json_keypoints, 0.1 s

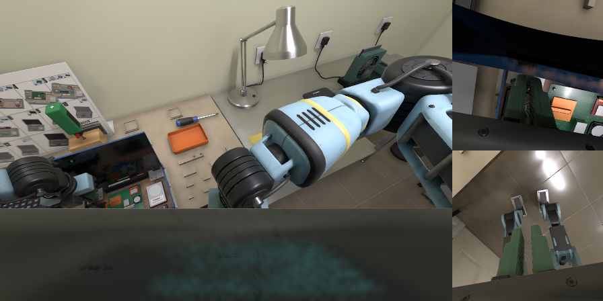R 227 -22 972, 0 0 -100, 0 -100 0, 11. L 318 432 864, 16 7 -98, 42 -91 0, 7. Base. Head 0 54. Camera 107 0 1417, 58 0 -81, 0 -100 0
{"right": {"points": [226.8, -22.4, 1091.7, 227.4, -6.8, 971.7, 227.4, -37.5, 971.6]}, "left": {"points": [298.8, 422.8, 982.2, 323.4, 419.7, 864.0, 312.2, 443.8, 864.1]}, "base": [0.0, 0.0, 0.000], "head": [-0.001, 0.949]}

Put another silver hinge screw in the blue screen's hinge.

{"right": {"points": [226.7, -22.4, 1091.7, 227.2, -6.8, 971.7, 227.2, -37.5, 971.7]}, "left": {"points": [298.6, 421.8, 979.8, 321.9, 421.6, 861.7, 313.6, 439.8, 861.7]}, "base": [0.1, 0.0, 0.000], "head": [-0.002, 0.949]}
